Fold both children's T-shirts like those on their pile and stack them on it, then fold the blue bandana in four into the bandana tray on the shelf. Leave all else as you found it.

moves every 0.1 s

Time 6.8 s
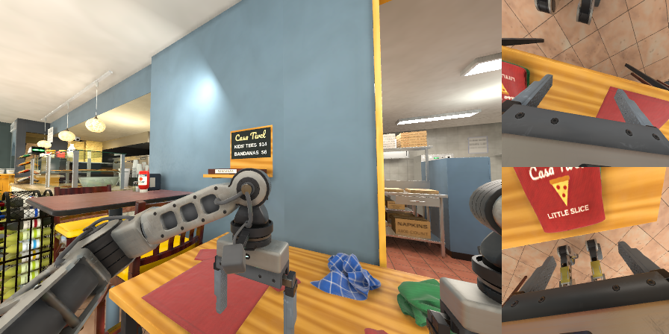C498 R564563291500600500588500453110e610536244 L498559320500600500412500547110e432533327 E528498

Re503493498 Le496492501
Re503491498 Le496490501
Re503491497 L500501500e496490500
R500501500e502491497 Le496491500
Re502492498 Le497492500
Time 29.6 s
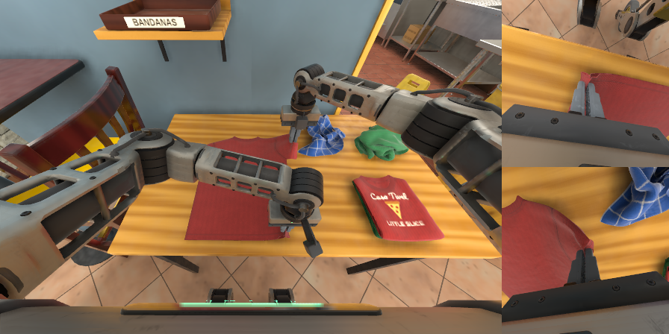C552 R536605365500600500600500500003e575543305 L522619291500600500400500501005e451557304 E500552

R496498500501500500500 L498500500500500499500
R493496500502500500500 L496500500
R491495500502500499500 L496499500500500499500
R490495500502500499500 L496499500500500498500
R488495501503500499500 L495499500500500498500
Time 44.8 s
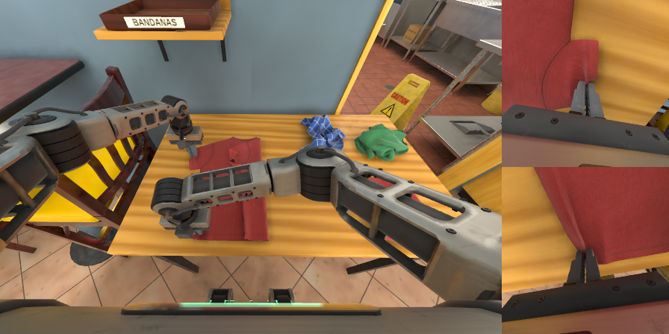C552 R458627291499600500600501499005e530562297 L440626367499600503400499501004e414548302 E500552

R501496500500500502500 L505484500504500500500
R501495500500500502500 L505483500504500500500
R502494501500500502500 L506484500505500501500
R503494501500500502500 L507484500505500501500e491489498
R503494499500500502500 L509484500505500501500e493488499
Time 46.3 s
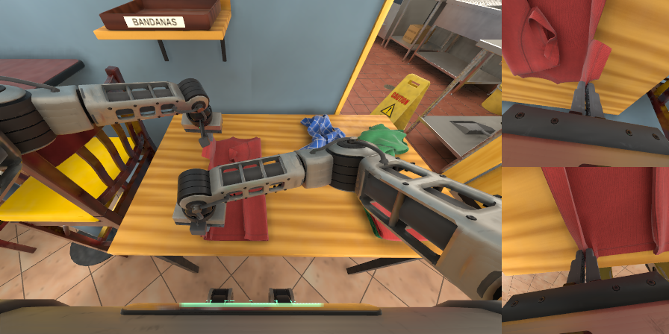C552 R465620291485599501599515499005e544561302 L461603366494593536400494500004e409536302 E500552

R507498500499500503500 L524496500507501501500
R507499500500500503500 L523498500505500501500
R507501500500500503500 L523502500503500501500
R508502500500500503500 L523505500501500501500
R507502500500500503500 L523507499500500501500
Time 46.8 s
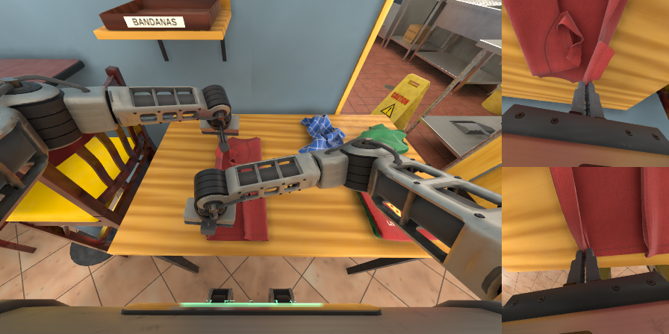C552 R469619291479598500598521499005e551561302 L474603366492590542400492499004e417537306 E500552

R507503499500500503500 L522508500500500502500
R507504499500500503500 L520509500
R507504500500500504500 L519510500500500501500
R506504500500500504500 L516511499500499501500
R505504500500500503500 L514513499
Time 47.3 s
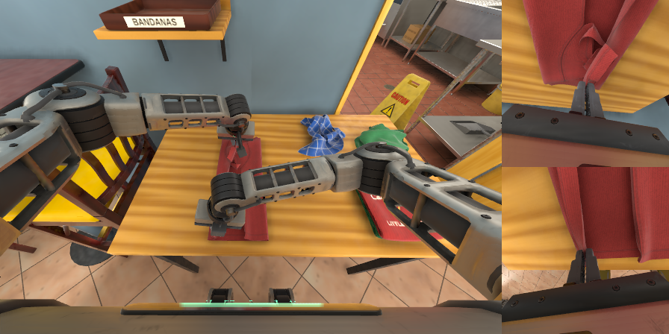C552 R472621291473596500596527499005e558563301 L484609366490590542401489498004e428540308 E500552

R504504500500500503500 L512514500500500501500
R504504500500500504500 L511516501500500502500
R504504500500500504500 L511516500
R503503500500500504500 L510515500501500501500
R501502500500500504500 L507512500501500501500
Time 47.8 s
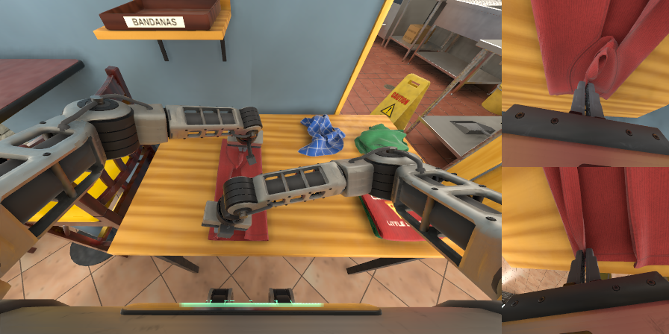C552 R474623291466594500594534499005e564565299 L490617366487590543401487498004e437545308 E500552

R500501500500500503500 L506510500500500502500
R499500500500500503500 L506508500
R500500500500500504500 L504507499500500501500
R500500500500500504500 L503506500500500501500
R500500500500500503500 L502506500500499502500
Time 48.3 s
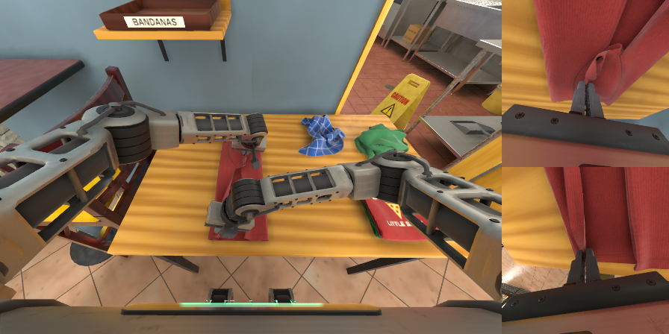C552 R474623291460592500592540499005e567566298 L492621366485589542401484498004e442547308 E500552

R500500500500500503500 L502505500
R500500500500500503500 L502504500
hold
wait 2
R501500500
R502500500 L501501500
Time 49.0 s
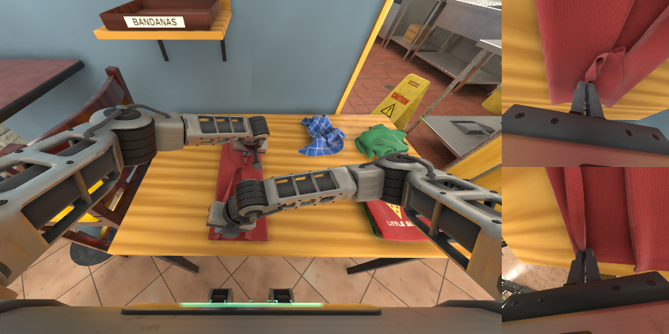C552 R474623291458591500591542499005e569566297 L493623366484589542401483497004e444548307 E500552

R502500500
R502500500
R502500500 L501500500
R502500500500500500504 L501500500500500500504
R502500500 L502500500
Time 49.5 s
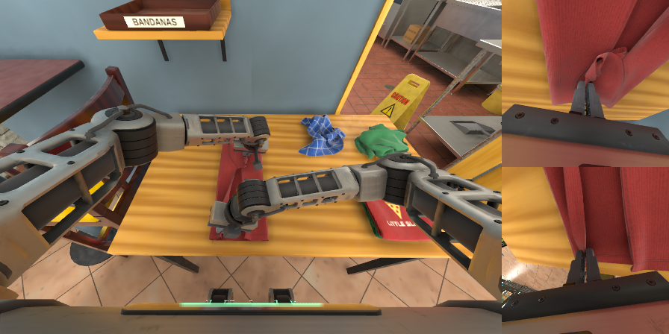C552 R475623291458591500591542499007e570566297 L493623366484589542401483497005e444548307 E500552

R502500500500500500506 L502499500500500500508
R503500500
R503500500500500500507 L501500500500500500507
R502500500 L503501500
R502500500 L504500500
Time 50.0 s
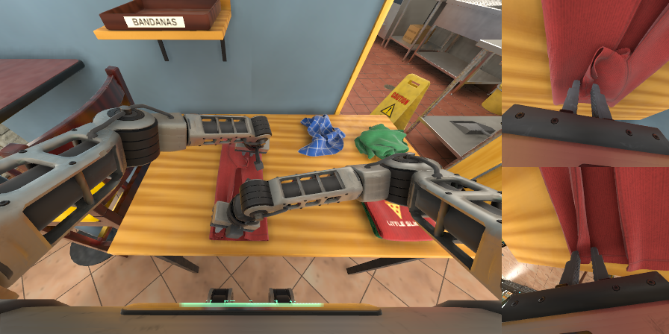C552 R477623291458591500591542499020e572566296 L494623366484589542401483497020e446548307 E500552

R503499500 L504498500
R505496500 L504495500
R507493500 L505491500
R509491500 L507488500
R511488500 L508486500
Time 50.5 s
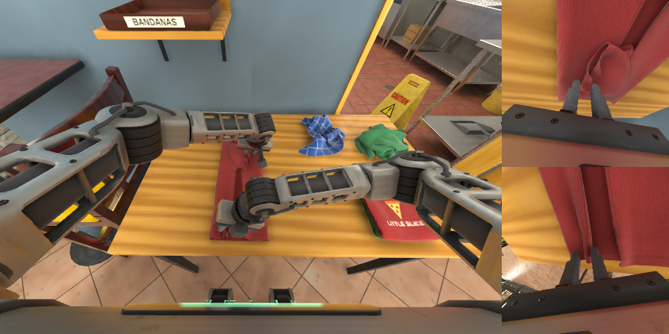C552 R480621291458591501591543499020e575564296 L497619366484589542401483497020e447547308 E500552

R511487500 L508486500
R507492500 L504491500
L501496500
hold
hold
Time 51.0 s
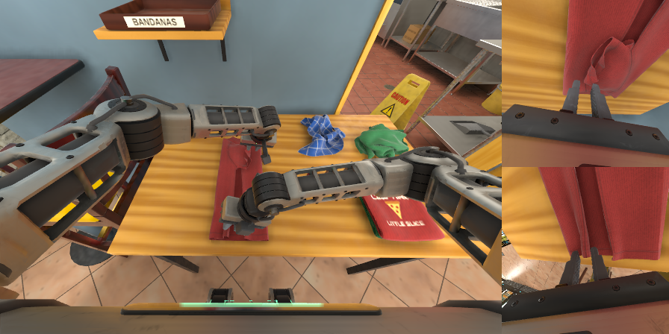C552 R483617291458591500591542499020e578562296 L499615366484589542401483497020e448545308 E500552

R506496500 L495497500
R513492501 L490494498
R518489501 L486491497
R520488501 L485490496
R521488503 L484490496
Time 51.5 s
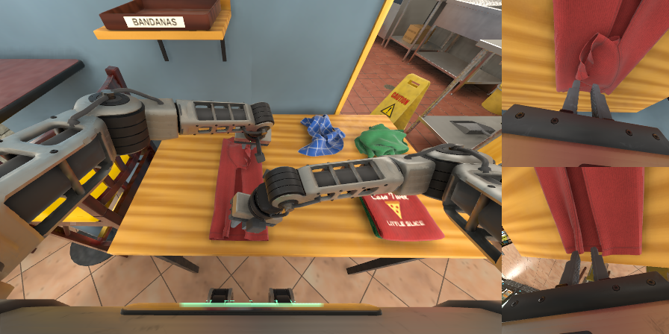C552 R490613291457591501591543499020e585558295 L494612365484589542401483497020e441542309 E500552

R522488504 L483490496
R523489504 L481490496
R523489505 L480490497
R523490506 L478492496
R522491507 L477494495
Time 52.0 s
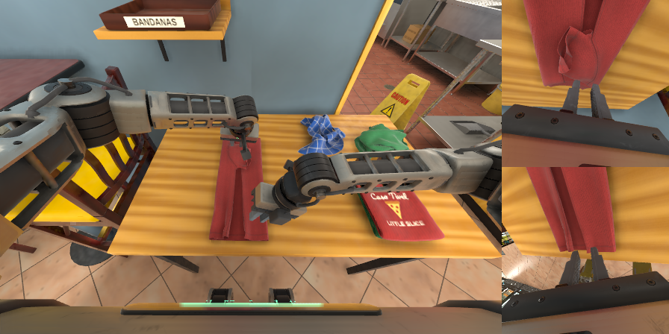C552 R502607294457590501590543499020e598552290 L483606363484589542401483497020e430538309 E500552

R521493508 L477496495
R520496510501500499503 L478497495500500500506
R519499515505501497500 L478499495500501497500
R518501521509502494500 L478501496500502493500
R518501529511503493500 L479501496500502491500
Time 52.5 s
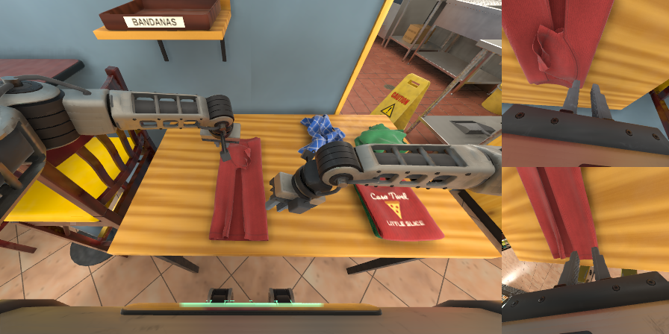C552 R513605301461592507592539501023e605547285 L471605360489590543401488499020e415536305 E500552

R518501537511503493505 L481501496499502491508
R516502542511502493500 L482501496499502491500
R513503545511502493500 L481501496500502491500
R510502546510503494500 L481502496500502492500
R509501547510503494504 L482502497500502493504
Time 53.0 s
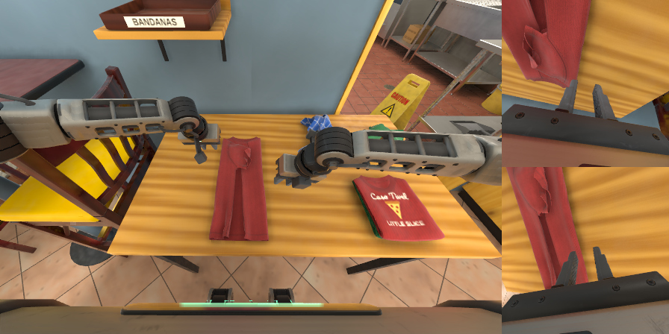C552 R521606324474593527596526503028e604545287 L461606358505590543400505502028e399537296 E500552

R509501546509502495500 L484503497500501493500
R508501544508502495500e490496510 L485504497500501493500
R505501540507502496500e488496511 L487503497500501494500
R503502534507501497500 L489502497500501496500
R502502520504500498500 L493502498500501498500
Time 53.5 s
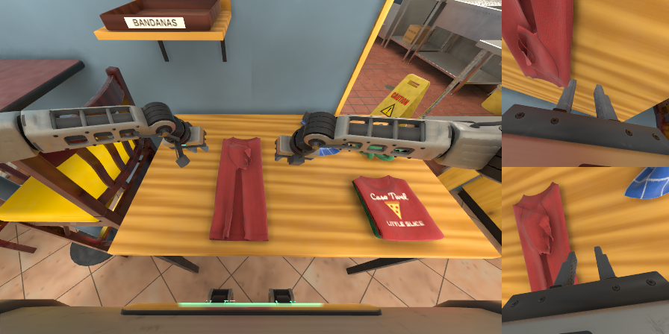C552 R525607346483589541598518503032e598544292 L453608356516589542401516505032e391538289 E500552

R501501507501500499505 L498501499500500499505
hold
L500500500500500500497
R500500499500500500497
hold
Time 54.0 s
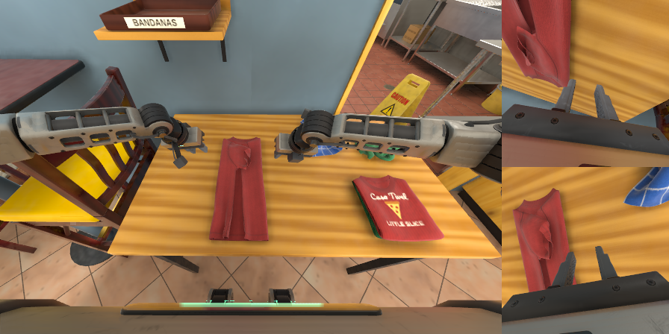C552 R525607348483589542598517503034e597544293 L453608356517589542402517505034e390538288 E500552

hold
R500500500
hold
R499500499500501500500 L500500499
R497500493499503501500 L502500492498497499500
R495500486498506502500 L504500484497494498500
R494500482497507503500 L505500479496493497500
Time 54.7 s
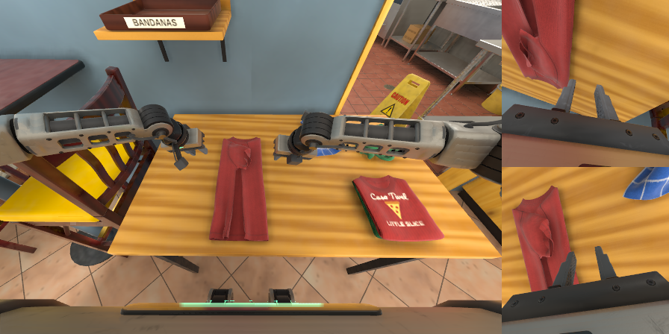C552 R524607345484590541598518498034e597545293 L453608353517590541402518500034e389538288 E500552

R494501480496508503500 L506500477496492497500
R493501478495509504500 L507500475496491497500
R492501476495510504504 L507500474495490496500
R492500475495510504500 L508501473495489496500
R491500475495511504497 L509502472495489496500
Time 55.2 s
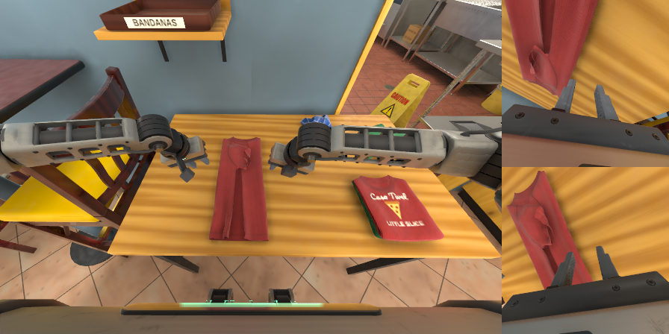C552 R520607333484592537595524480038e597548292 L457608339516592536405524481034e387540285 E500552

R491502475494512504500 L508502471494489496500
R491503475494512504500 L508502471494488495505
R492502474494512505500 L509502471494488495500
R492502474494512505500 L509502470494488495500
R492502474494513505500 L509502470493487495497
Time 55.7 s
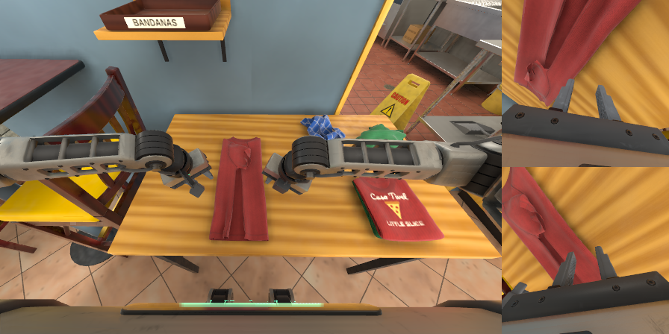C552 R515608319484594530585529456035e595552291 L461609323516594530414529458039e386543283 E500552

R491503474494514505505 L509503471493486495500
R491503474493514505500 L508503472493486495500
R492503475493514506500 L507503473493486495500
R492504476493514506497 L507503474493485495500
R492504477493515506500 L507503474493485494500
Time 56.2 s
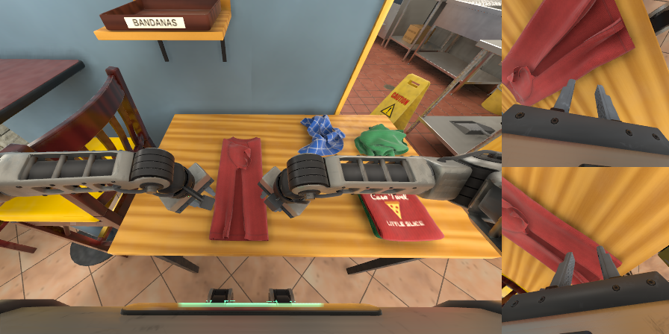C552 R511610305481595523567530432037e593559290 L466610308518596523431529433036e386547281 E500552

R492503479493515505500 L507503475493485494504
R492503481493515506500 L506504477493485494500e499505496
R493504483493515506500 L506505479492485494500
R493504485492515506500 L506505481492485494500
R493504486492515506504 L506504484493485494500
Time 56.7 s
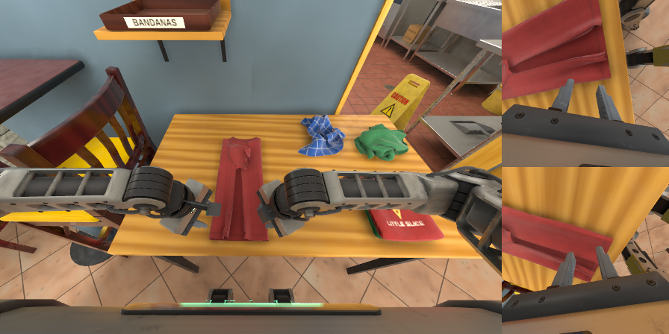C552 R506612295476596516541525412037e591566286 L469612296524596515457524413040e385551278 E500552

R495505486493515506500 L505505486493485495500
R496506488493515506500 L503505488493485495500
R497505491493515506500 L503505490493485494503
R497505494493515505500 L502505492493485494500
R498505495493515505500 L502505494493486494500
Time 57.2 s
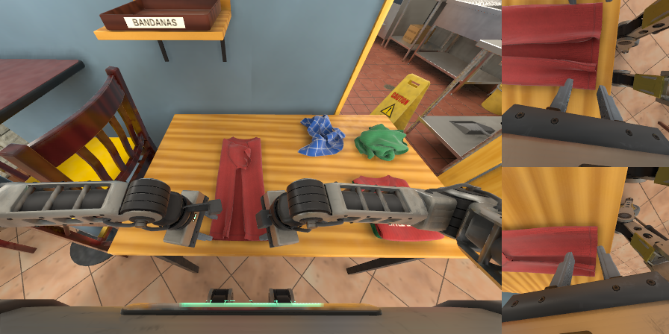C552 R504615289470595511512515402041e592571281 L471615290530595510486515402043e383554274 E500552

R498506497494512505500 L502505497494488495497
R499506499496509504503 L501506499495491497500
R500508500498505502500 L500509499497495498500
R500511500499502501496 L500511499
R500513499500500500500 L500512499
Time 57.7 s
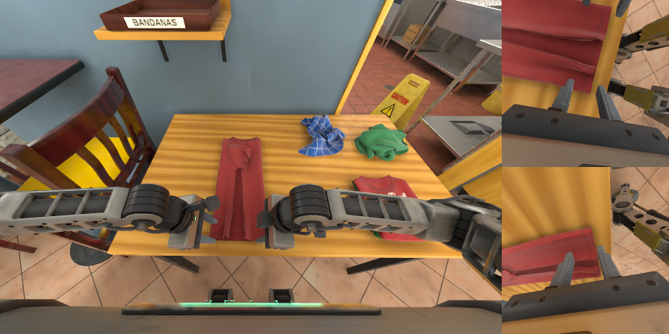C552 R504619288466593509497508400040e594574276 L471619288534594508500508400040e383556271 E500552

R500513500 L500513499
R500512500 L500512500
R500510500 L500510500
R500508500 L500508501
R501506500 L500506501
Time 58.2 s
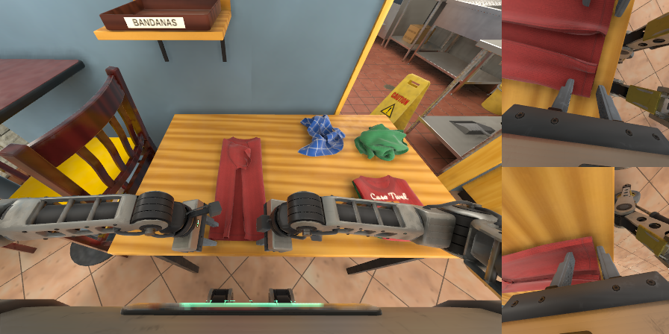C552 R504625288466593509497509400040e594576275 L471625288534594508500508400040e383558270 E500552

R500505500 L500505501
R500505500 L500505500
R500504499 L500504500
R500503500 L500502500
R500502500 L500502500
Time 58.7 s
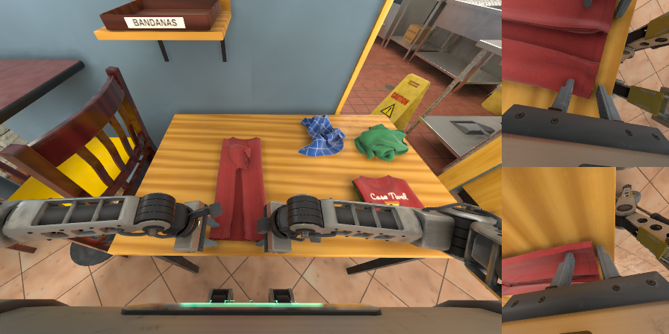C552 R504627288466593509497509400040e594576274 L471627289534594508500508400040e384559270 E500552

R500502500
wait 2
R500502501500500500495 L500502501500499500495
R500502502500500500490 L500502502501499500490
R500502503 L500502503501500500500
R500502503500500500492 L500502504500500500491
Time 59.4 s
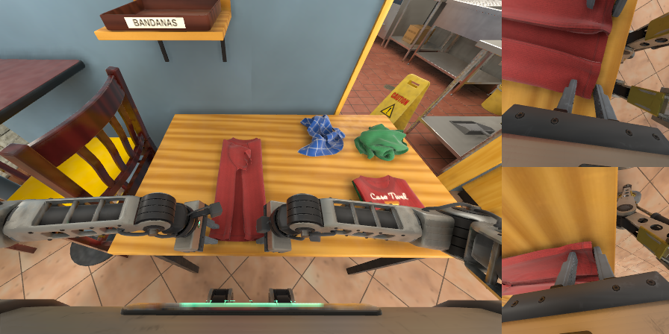C552 R503627289465593510498509400023e594576274 L471627289534594508500508400022e384559270 E500552

R500502504
R500502503499500499497 L500501504501500500497
R500502504 L499501504
R500502503500500500493 L499501504500500500494
R501502503
